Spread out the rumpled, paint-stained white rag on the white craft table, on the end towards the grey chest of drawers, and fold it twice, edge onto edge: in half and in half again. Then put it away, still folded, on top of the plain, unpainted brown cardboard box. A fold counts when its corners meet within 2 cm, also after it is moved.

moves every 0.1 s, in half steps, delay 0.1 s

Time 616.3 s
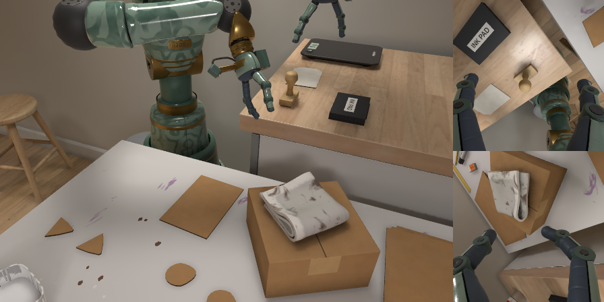C533 R515568385528579445464561570039t500466596i500516597e440539408 L544547419500600500407500464083t500550596i500451597e563494479

hold
hold
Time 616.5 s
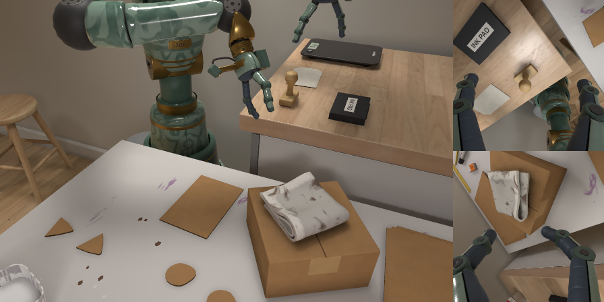C533 R515568385528579445464561570039t500466596i500516597e440539408 L544547419500600500407500464083t500550596i500451597e563494479

done
